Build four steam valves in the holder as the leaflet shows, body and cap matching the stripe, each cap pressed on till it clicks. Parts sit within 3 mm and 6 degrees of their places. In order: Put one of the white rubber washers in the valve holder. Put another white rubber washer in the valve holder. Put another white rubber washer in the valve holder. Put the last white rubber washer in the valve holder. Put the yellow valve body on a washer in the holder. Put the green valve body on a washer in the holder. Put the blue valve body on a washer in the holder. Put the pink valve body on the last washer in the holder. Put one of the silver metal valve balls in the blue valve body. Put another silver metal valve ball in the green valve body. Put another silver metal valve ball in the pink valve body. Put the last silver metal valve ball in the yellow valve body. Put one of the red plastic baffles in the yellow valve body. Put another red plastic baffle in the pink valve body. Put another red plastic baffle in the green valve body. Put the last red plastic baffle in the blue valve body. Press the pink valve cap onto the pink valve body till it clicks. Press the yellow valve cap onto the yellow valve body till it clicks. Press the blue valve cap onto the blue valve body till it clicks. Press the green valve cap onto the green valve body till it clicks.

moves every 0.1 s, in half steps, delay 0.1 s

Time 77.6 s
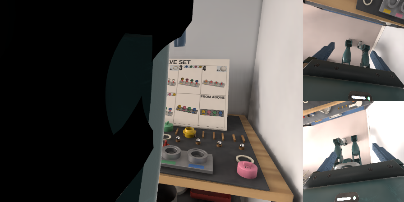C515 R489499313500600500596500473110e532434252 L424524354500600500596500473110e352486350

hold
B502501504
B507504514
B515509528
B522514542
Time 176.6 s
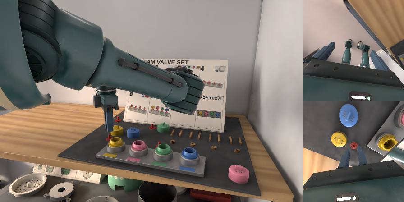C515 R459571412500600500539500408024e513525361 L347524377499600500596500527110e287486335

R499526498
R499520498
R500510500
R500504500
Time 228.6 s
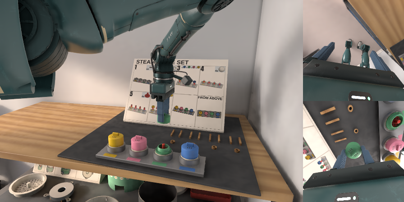C515 R507560410500600500471500404045e524471344 L347524377499600500596500527110e287486335

R498496458498464501500
R498498458498464501500
R498500458500466500500
R497500456500466500500
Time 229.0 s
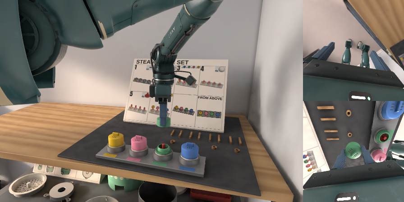C515 R507559402500600500495500400045e524466338 L347524377499600500596500528110e287486335

R498500458500464500500
R498500458500464500500
R498500458500466500500
R498498458500466500500
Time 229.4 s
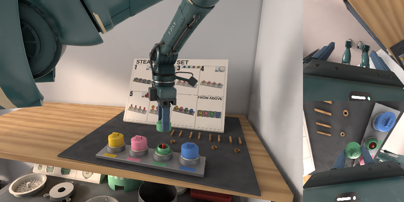C515 R506559393500600500522500402045e524461332 L347524377499600500596500527110e287486335

R498500458498464501500
R498500458498464501500
R498500458500466500500
R497500463500474500500
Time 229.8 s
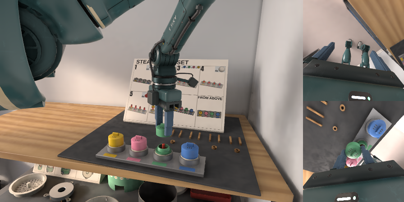C515 R505559384500600500547500412045e522457326 L347524377499600500596500527110e287486335

R497500469500482500500
R500500481500490500500
hold
hold
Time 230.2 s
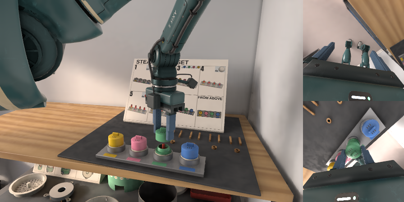C515 R505559378500600500557500418045e522455323 L347524377499600500596500527110e287486335

hold
hold
R500510500
R500522500
R500528500
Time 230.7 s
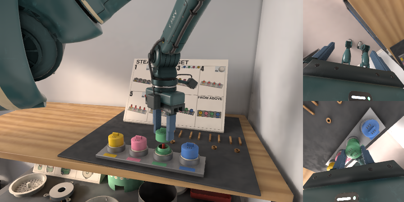C515 R505562378500600500557500418045e522456325 L347524377499600500596500527110e287486335

R500526500
R500522500
R500520500
R500518500
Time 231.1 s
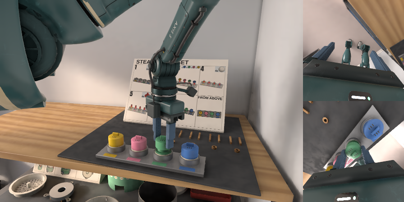C515 R505566378500600500557500418045e523459327 L347524377499600500596500527110e287486335

R500516500
R500514500
R500516500
R500518500
